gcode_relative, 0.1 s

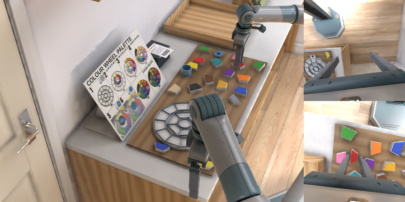R 489 -471 54, 0 0 -100, 4 100 0, 39. L 405 446 334, 0 0 -100, 0 100 0, 128. Base. Camera 236 1160 1302, 29 -67 -68, -93 -38 -3

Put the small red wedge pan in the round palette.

T1 G91 G1 X1.6 Y-0.6 Z-5.8
